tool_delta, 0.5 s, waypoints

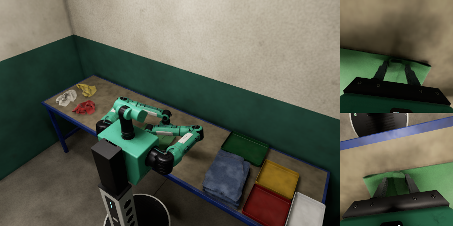R -158 1446 1324, 0 100 0, -82 0 57, 50. L -34 1444 1501, -1 100 0, 82 1 -57, 50. Base. Camera 1470, 0 63 78, 100 0 0

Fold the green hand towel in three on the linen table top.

R500518502491500500500 L499482503509500500500 B500500500
